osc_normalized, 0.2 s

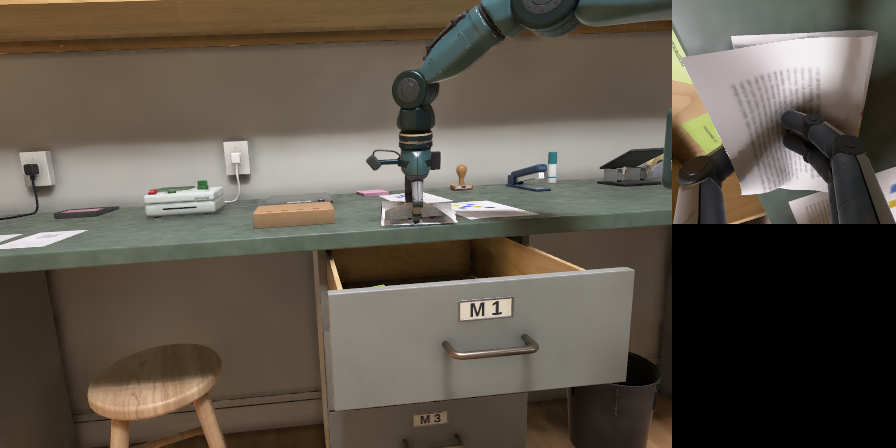R 545 319 202, 16 -2 -99, 97 -17 16, 9, tips 0 -18 121, 10 5 122, -10 5 122. Camera -228 532 336, 98 -8 -18, -9 -99 -5

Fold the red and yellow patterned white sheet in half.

[0.007, 0.000, -0.013, 0.016, 0.122, 0.000, 0.77, 0.000, 0.000, 0.000, 0.000, 0.000, 0.000, 0.000, 0.000, 0.000]
